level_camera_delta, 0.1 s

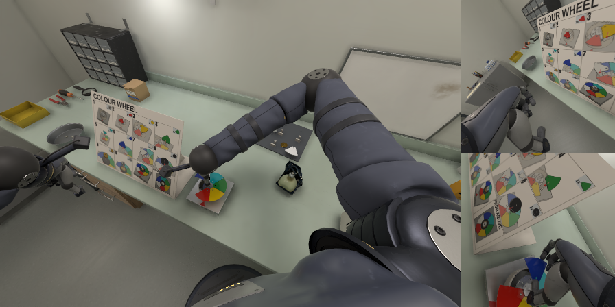R -93 524 339, 7 100 -5, -29 6 96, 29, tips 16 17 107, 16 76 108, 7 45 64, -10 43 57, -22 42 52. L -428 423 246, 0 100 0, 70 0 -72, 30, tips 16 -16 107, 16 -78 107, 6 -43 74, -10 -40 66, -21 -39 60. Head -24 50. Camera 602, 0 77 64, 100 0 0

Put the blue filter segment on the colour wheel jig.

R501518500500502499484t500504499i501494499m500500500r500500500l500500500 L500500500500500500501t500500500i500500500m500500500r500500500l500501499
